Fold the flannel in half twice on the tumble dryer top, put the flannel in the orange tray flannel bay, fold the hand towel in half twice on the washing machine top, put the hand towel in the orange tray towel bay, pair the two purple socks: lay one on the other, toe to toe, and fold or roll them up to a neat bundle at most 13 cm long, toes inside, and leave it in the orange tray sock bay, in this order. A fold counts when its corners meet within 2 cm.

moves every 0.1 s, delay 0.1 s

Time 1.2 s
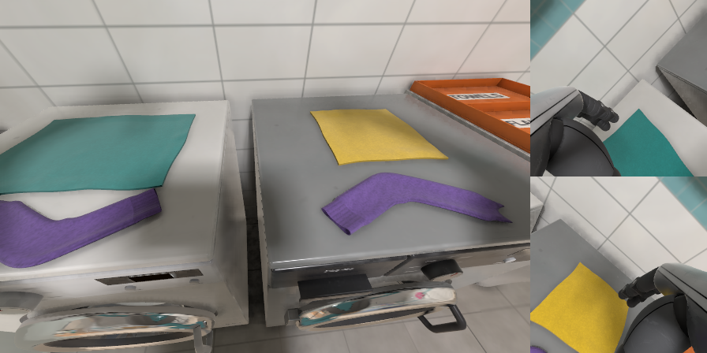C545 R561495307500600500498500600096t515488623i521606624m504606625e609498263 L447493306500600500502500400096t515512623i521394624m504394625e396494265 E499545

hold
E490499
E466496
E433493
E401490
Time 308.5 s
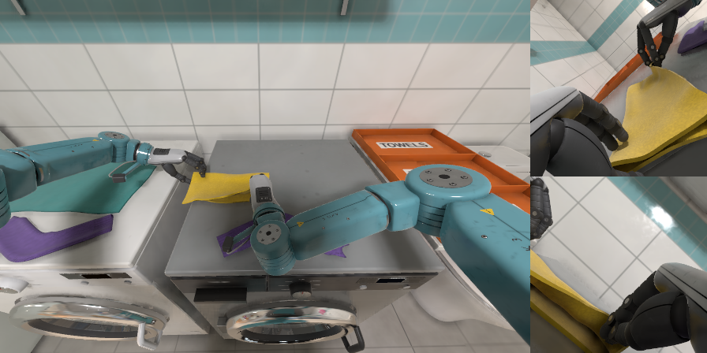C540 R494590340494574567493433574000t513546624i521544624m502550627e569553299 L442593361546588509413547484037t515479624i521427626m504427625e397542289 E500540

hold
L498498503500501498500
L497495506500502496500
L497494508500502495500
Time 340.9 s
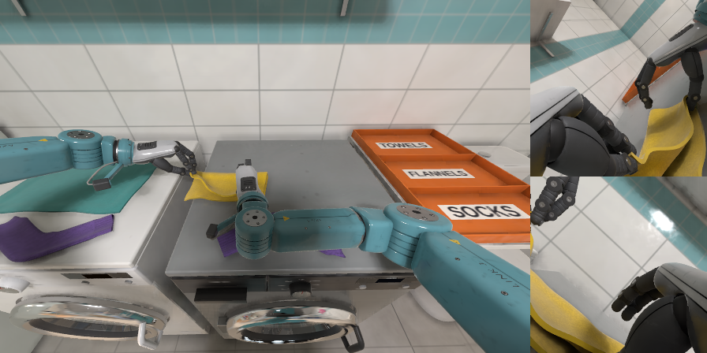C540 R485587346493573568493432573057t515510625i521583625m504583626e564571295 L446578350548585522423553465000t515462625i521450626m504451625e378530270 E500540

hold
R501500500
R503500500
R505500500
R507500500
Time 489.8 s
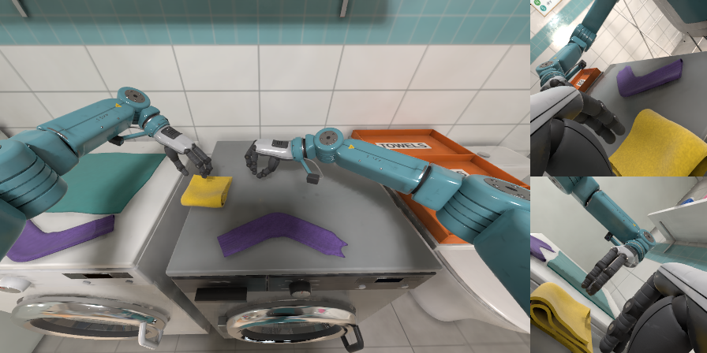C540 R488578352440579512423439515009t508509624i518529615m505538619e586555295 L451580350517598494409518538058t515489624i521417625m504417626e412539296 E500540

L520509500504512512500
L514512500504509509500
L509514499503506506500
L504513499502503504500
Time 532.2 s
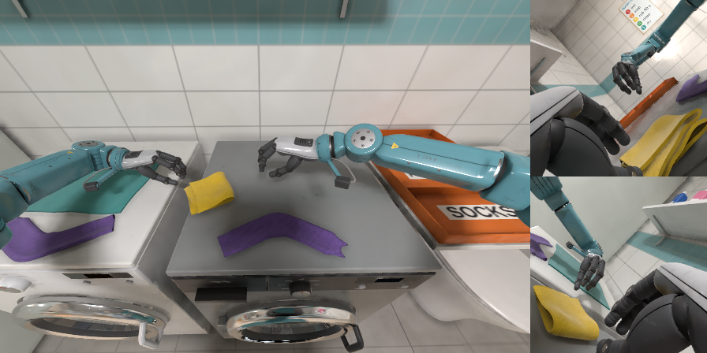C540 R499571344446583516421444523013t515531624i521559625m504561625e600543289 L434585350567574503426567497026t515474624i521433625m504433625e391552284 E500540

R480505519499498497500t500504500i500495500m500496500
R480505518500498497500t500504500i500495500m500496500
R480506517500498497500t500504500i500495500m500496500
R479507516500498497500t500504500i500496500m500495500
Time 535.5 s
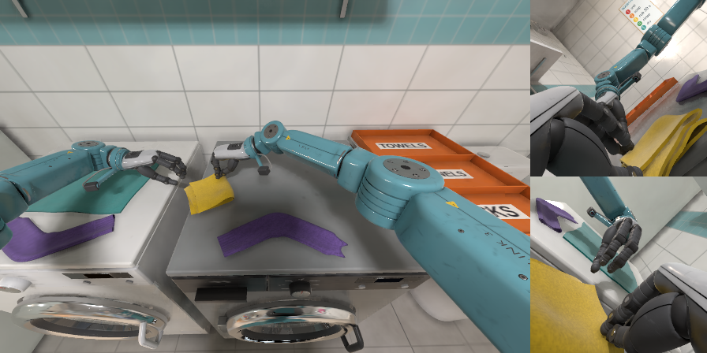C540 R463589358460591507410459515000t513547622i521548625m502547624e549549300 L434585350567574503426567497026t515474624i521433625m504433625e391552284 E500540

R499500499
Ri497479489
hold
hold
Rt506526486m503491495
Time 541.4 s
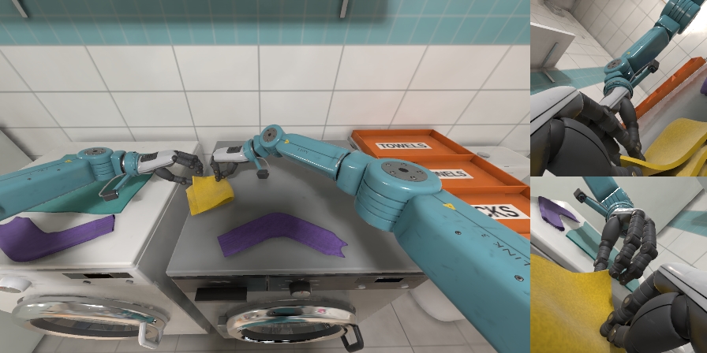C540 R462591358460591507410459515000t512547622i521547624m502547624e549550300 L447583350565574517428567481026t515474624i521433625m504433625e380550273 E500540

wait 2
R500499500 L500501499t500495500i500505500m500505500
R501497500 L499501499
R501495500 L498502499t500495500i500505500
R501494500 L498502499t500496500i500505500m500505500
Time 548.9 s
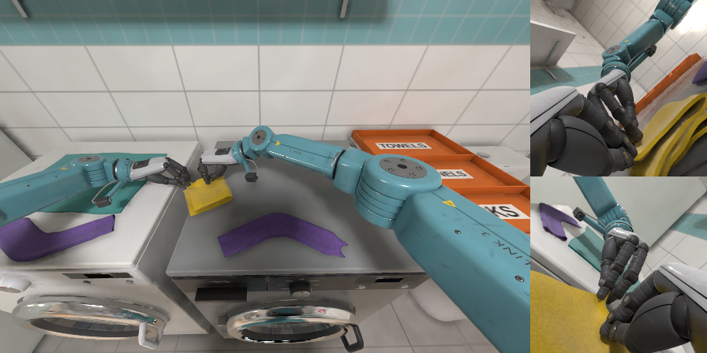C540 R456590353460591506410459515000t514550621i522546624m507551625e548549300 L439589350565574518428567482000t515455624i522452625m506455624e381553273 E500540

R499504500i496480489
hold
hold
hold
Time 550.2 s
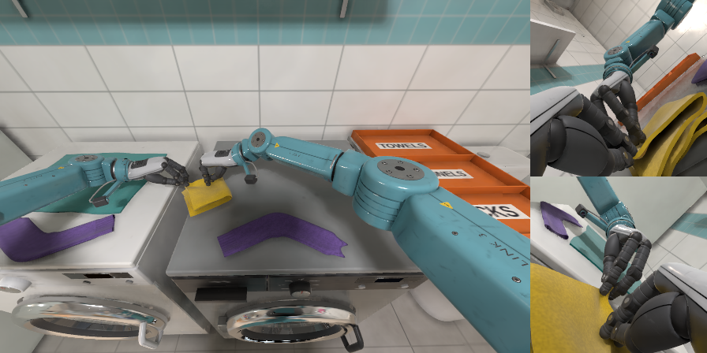C540 R455591353460591507410459515000t513551621i521544623m502548625e548549300 L437589349564575517428566481000t514455623i523449625m505452623e380552272 E500540

L490498498t501525502i498481499m499482502
L490497498t500513500i497488497m499488499
L490497498t500504499i498492497m498492498
L492498498t500499500
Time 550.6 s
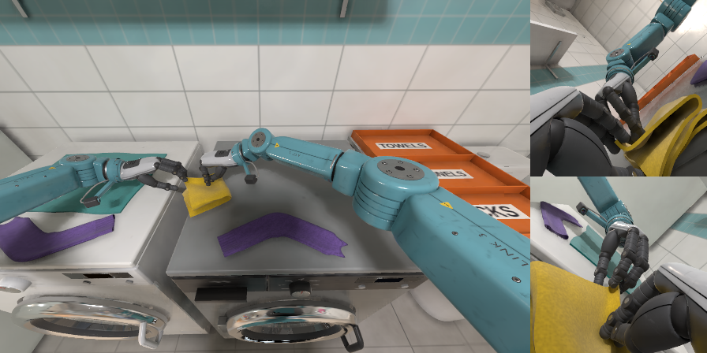C540 R455591353460591507410459515000t513551621i521544623m502548625e548549300 L433588349564575517428566481036t515478624i521426624m504429625e379552271 E500540

L495499499t500498500i499500500
Li500502501m501500500
L499499500i500504501m501502500
Li500505501
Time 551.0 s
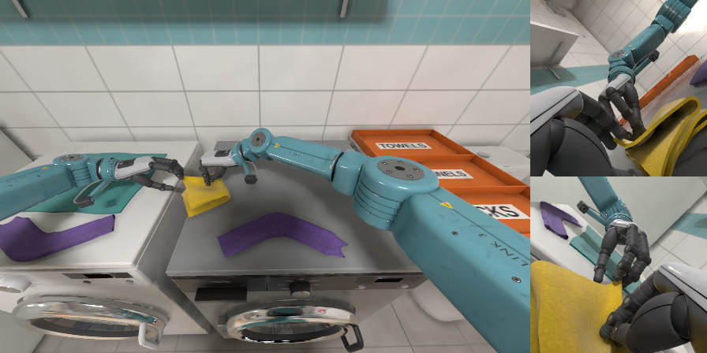C540 R455591353460591507410459515000t513551621i521544623m502548625e548549300 L431587348564575517428566481037t515477624i520424624m503426625e378551270 E500540

Li500505500m500503500
Li500505500
Li500505500m500502501
hold
Li501504500m501501501
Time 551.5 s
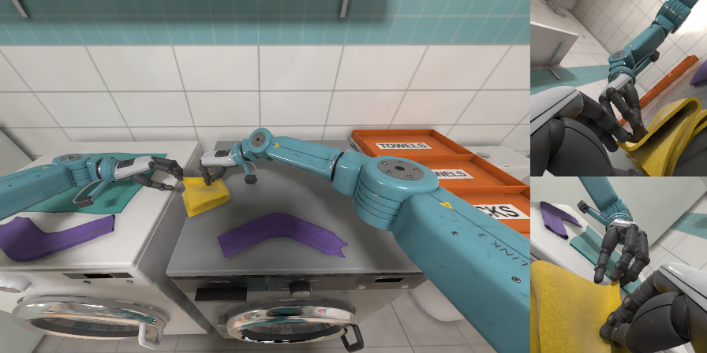C540 R455591353460591507410459515000t513551621i521544623m502548625e548549300 L431587348564575517427566481031t515476624i521430625m504430625e378551270 E500540

Li501503500
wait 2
L502503500
L504506500
L505508500500501499500
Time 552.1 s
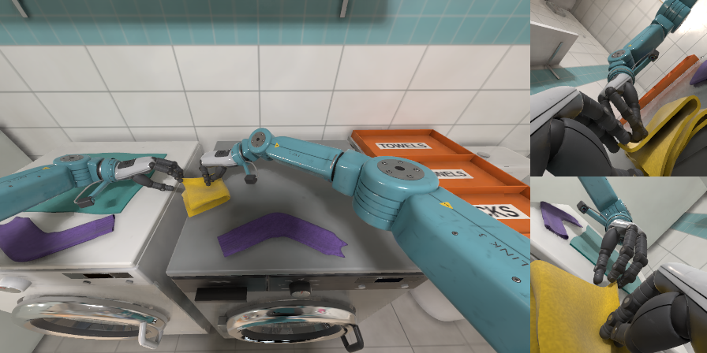C540 R455591353460591507410459515000t513551621i521544623m502548625e548549300 L432588348564575517427566481030t515476624i522432625m504431626e379552271 E500540

L504508500i499500500e503501504
L504508500
L503507501m500499499
L502505501i500499500
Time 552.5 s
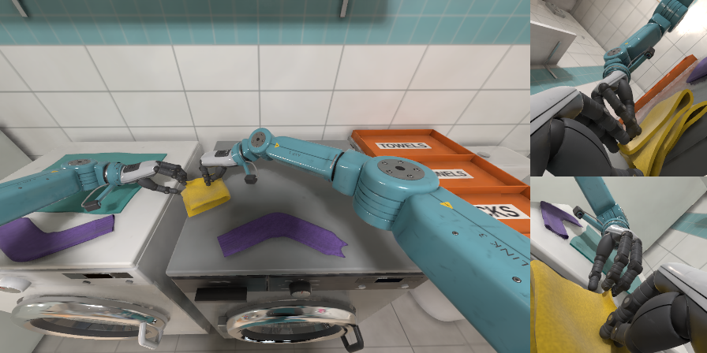C540 R455591353460591507410459515000t513551621i521544623m502548625e548549300 L434592348565574517428567482030t515476624i521432625m504430626e380553272 E500540

hold
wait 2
Lt499505500i500492500m500503500
Li500486500
Li500485500
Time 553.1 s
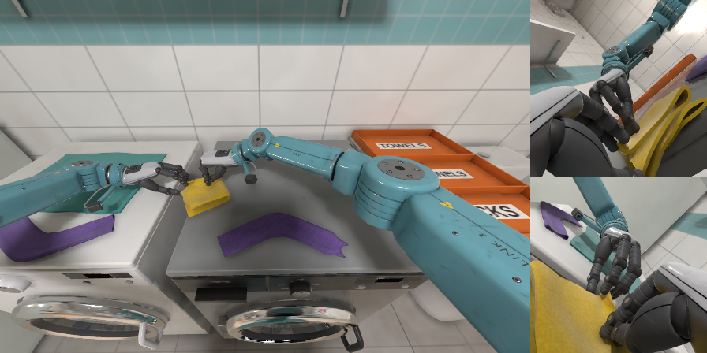C540 R455591353460591507410459515000t513551621i521544623m502548625e548549300 L434592348565574517428567482034t515478624i521427625m504430625e380553272 E500540

Li500488500
Li500493500
hold
hold
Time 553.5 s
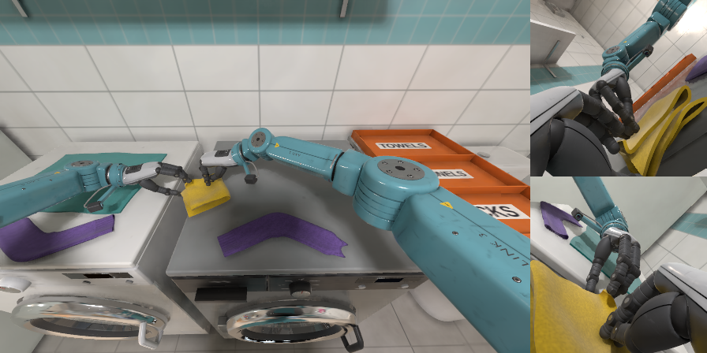C540 R455591353460591507410459515000t513551621i521544623m502548625e548549300 L434592348565574517428567482044t515481624i521412626m504432625e380553272 E500540

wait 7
L496499500
L493498500500499500500
L491496500
L492494500
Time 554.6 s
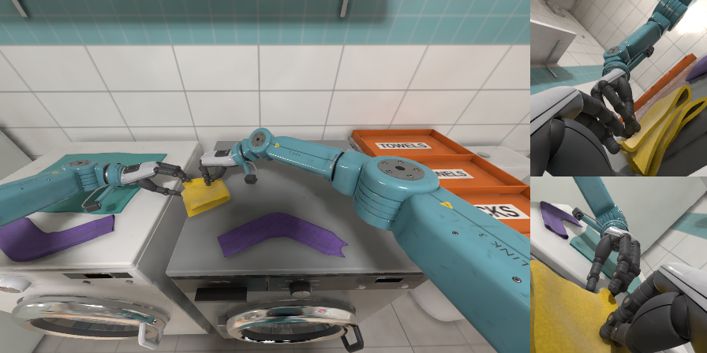C540 R455591353460591507410459515000t513551621i521544623m502548625e548549300 L432592348565574517428567481044t515481624i521412625m504432625e379553271 E500540

L492494501
L493494501
L496496500
hold
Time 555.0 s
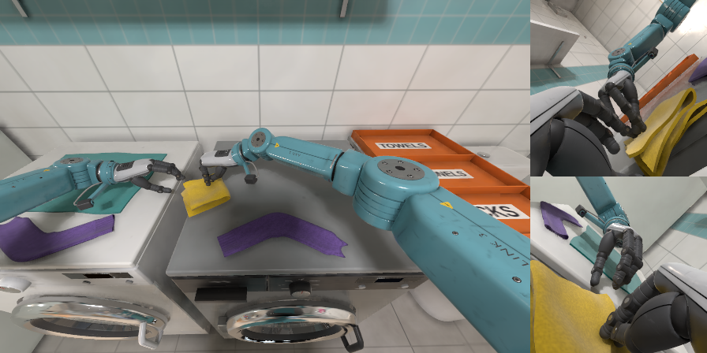C540 R455591353460591507410459515000t513551621i521544623m502548625e548549300 L429589349565574517428567481044t515481624i521412625m504432625e379552271 E500540

L500500500
hold
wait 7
R500497500
R501494500
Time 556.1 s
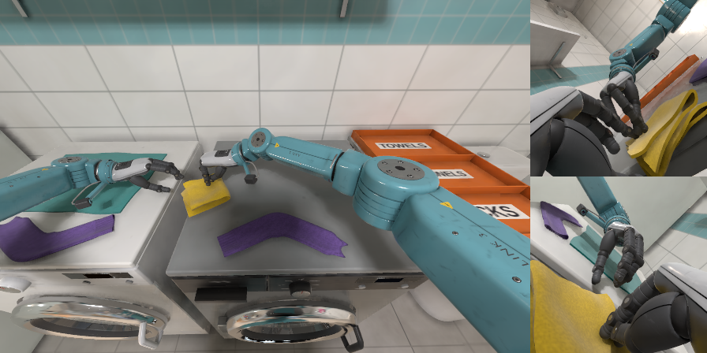C540 R455590353460591507410459515000t513551621i521544623m502548625e548549300 L429589348565574517428567481044t515481624i521412625m504432625e379552271 E500540

R501490500
R500488501
R501487502
R502486503
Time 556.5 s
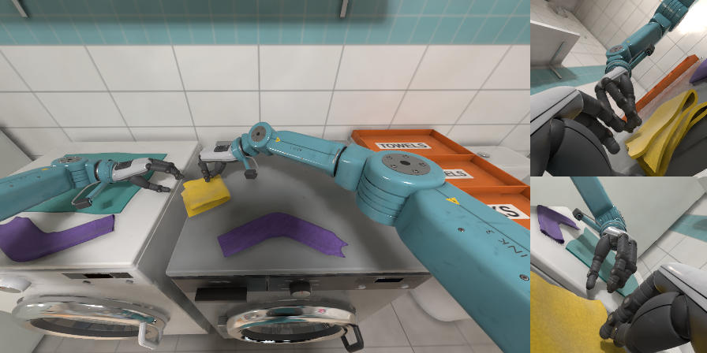C540 R456586353460591507410459515000t513551621i521544623m502548625e548546300 L429589348565574517428567481044t515481624i521412625m504432625e379552271 E500540

R503485504
R503486503t503492503i500506502m502502500
R502489502
R502492502t504505498i499497498m502497498
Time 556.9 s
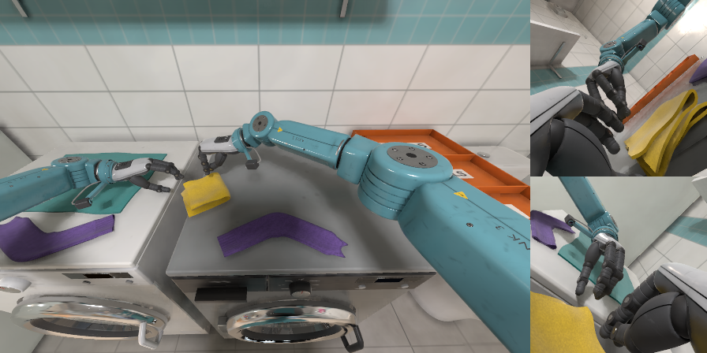C540 R457580354460591507410459515000t513550622i521547625m503550625e549543300 L429589348565574517428567481044t515481624i521412625m504432625e379552271 E500540

R501496501t505520490i498485492m502491495
Rt506524487i497482490m502489494
Rt506523487
hold
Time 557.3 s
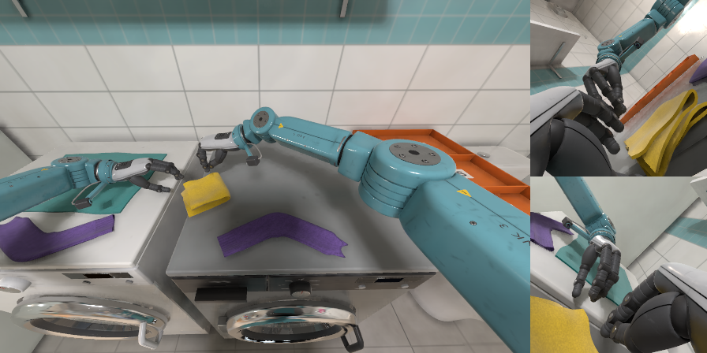C540 R457579355460591507410459515000t514550622i522546624m508552626e549543300 L429589348565574517428567481044t515481624i521412625m504432625e379552271 E500540

hold
R500505492
R500511484
R500515482
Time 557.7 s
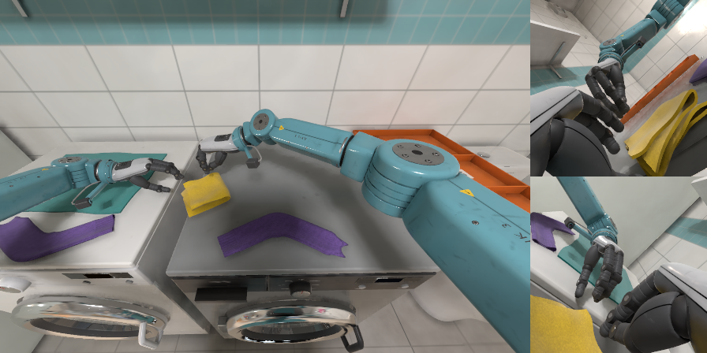C540 R457581351460591507410459515000t515550621i522546624m508552626e552543301 L429589348565574517428567481044t515481624i521412625m504432625e379552271 E500540

R501517484
R501520489
R501520494
R500513498
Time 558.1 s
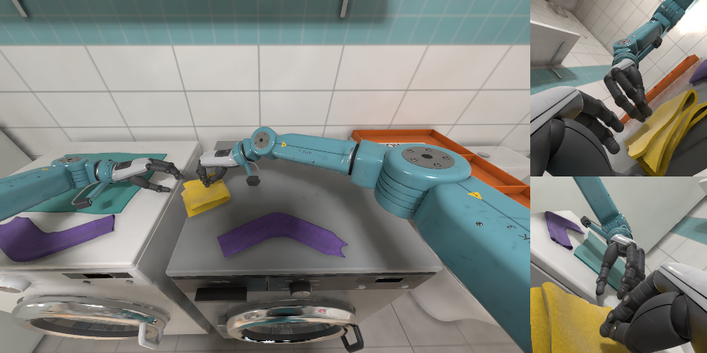C540 R457589347460591507410459515000t514550621i522546624m508552626e556546301 L429589348565574517428567481044t515481624i521412625m504432625e379552271 E500540

hold
Ri496480490m497485493
hold
R500500500
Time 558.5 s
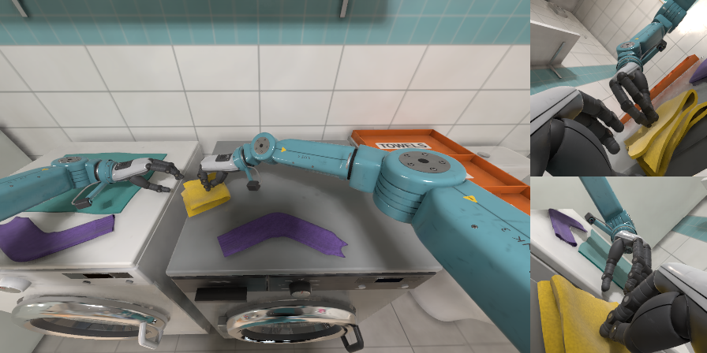C540 R457590346460591507410459515000t514550622i522545624m506551626e556547301 L429589348565574517428567481044t515481624i521412625m504432625e379552271 E500540

R500501500t505524486
R500503500
R500504500
R500503500
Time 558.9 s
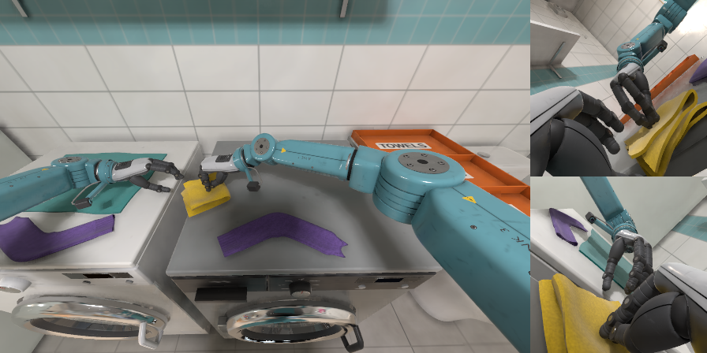C540 R457591346460591507410459515000t514549622i521545624m506550626e556547301 L429589348565574517428567481044t515481624i521412625m504432625e379552271 E500540

R500503500
R500503500
R500503500
R500504500
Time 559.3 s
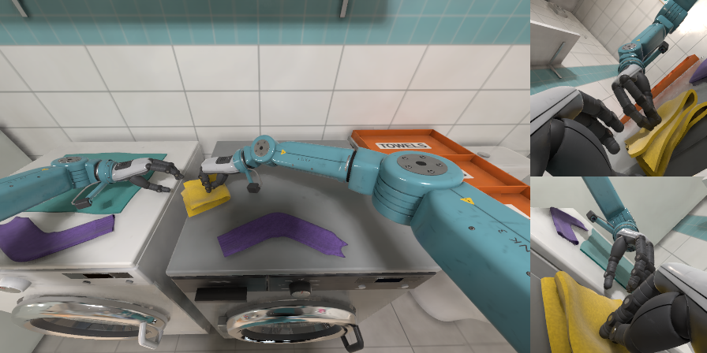C540 R457592346460591507410459515000t514549622i521545624m506550626e556548301 L429589348565574517428567481044t515481624i521412625m504432625e379552271 E500540

R500500500
hold
hold
hold
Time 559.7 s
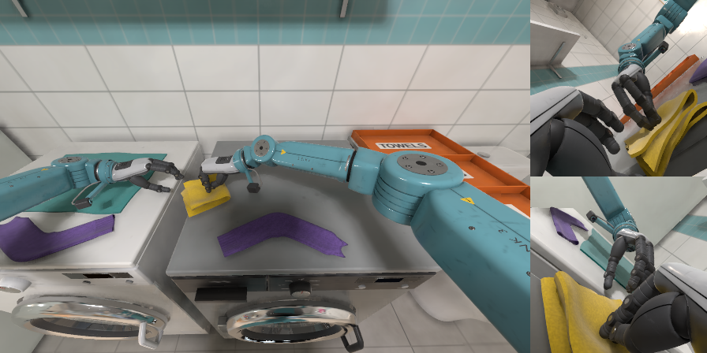C540 R457592346460591507410459515000t514549622i521544624m506550626e556548301 L429589348565574517428567481044t515481624i521412625m504432625e379552271 E500540

hold
R500500500
hold
R503501499
R506501499
R507501500
R507501500
R507501500
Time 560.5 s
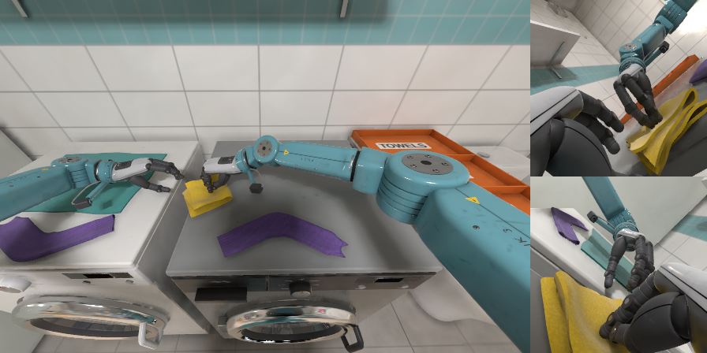C540 R459592346460591507410459515000t514549622i521544624m506550626e558547301 L429589348565574517428567481044t515481624i521412625m504432625e379552271 E500540

R507501500
R507501500
R508501500
R508501500
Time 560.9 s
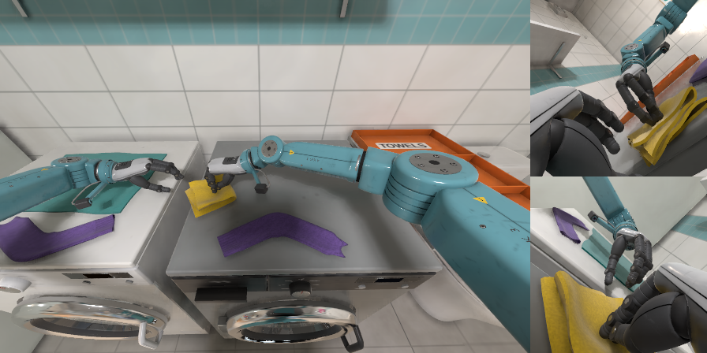C540 R462592346460591507410459515000t514549622i521544624m506550626e562547301 L429589348565574517428567481044t515481624i521412625m504432625e379552271 E500540

R507501500
R507501500
R507501499
R507501499
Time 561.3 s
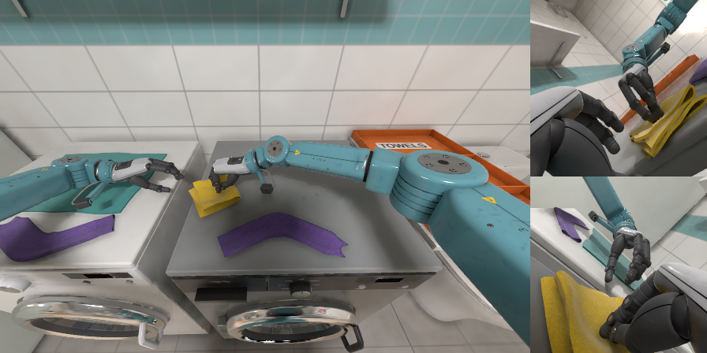C540 R465592346460591507410459515000t514549622i521544624m506550626e565547301 L429589348565574517428567481044t515481624i521412625m504432625e379552271 E500540

R507501500
R507501500
R507501500
R505501500
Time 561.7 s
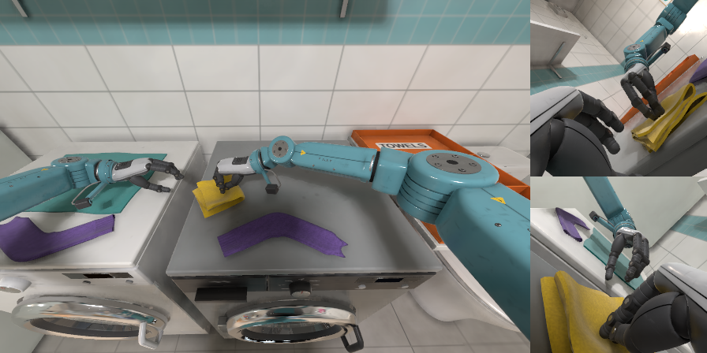C540 R468592346460591507410459515000t514549622i521544624m506550626e567547300 L429589348565574517428567481044t515481624i521412625m504432625e379552271 E500540

hold
hold
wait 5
R500496500
R500492500
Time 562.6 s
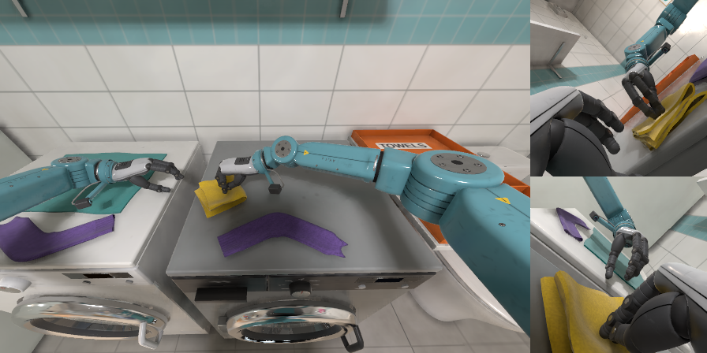C540 R469592346460591507410459515000t514549622i521544624m506550626e568547300 L429589348565574517428567481044t515481624i521412625m504432625e379552271 E500540

R499486502
R496482505
R492483509
R488488513
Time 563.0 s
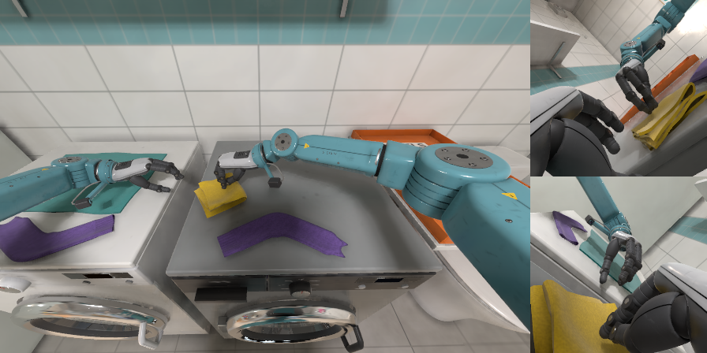C540 R468586347460591507410459515000t514549622i521544624m506550626e566543301 L429589348565574517428567481044t515481624i521412625m504432625e379552271 E500540

R486491515
R485493516t502503499i499499499m499497498
R485493516
R486494516i499499499
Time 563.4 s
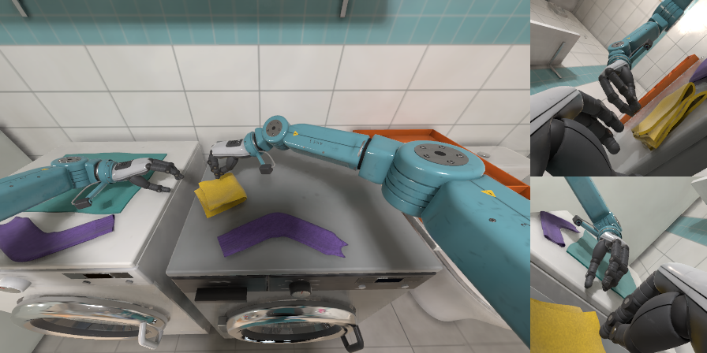C540 R463582354460591506410459515000t513549622i521546624m505551626e554544301 L429589348564574517428567481044t515481624i521412625m504432625e379552271 E500540

R489495513t505519490i498487493m500490494
R492497508t506522488i498484492m500489494
R495498504t506522488i498484492m501489494
Rt506520490i498487493m502490495
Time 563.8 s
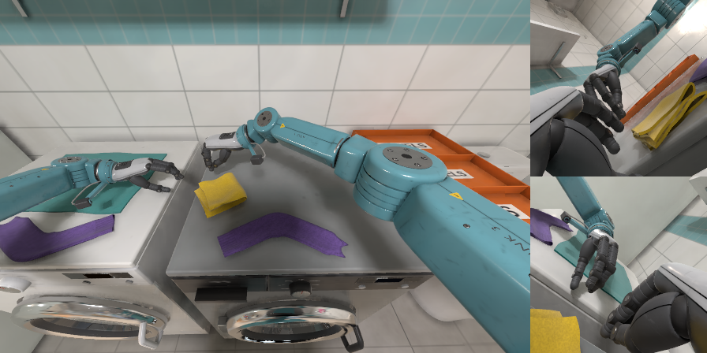C540 R458580358460591506410459515000t512551621i521545623m502550625e545544300 L429589348565574517428567481044t515481624i521412625m504432625e379552271 E500540

R500500501t506515493i499490495m503492496
Rt505517491i498489494m501491495
Ri498489494
Rt505518491i498488494m501490495
Rt505518491
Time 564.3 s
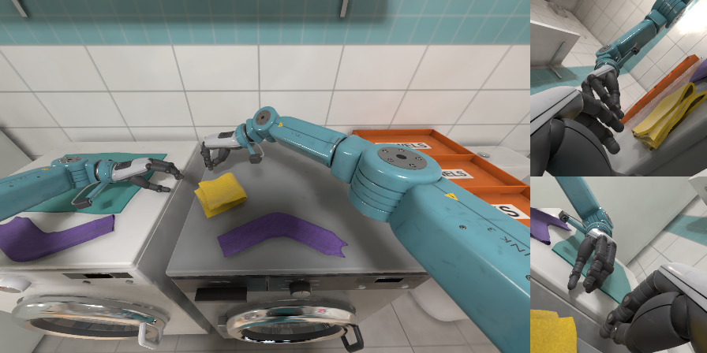C540 R458580358460591507410459515000t513551621i521545623m504551625e544544300 L429589348565574517428567481044t515481624i521412625m504432625e379552271 E500540

Ri498488494
Rt505516492i498489494m501491495
Rt505515492i498490494
Rt505516492i499489494
Rt505519490i498488494m501490495
Rt505521488i497486492m501489494
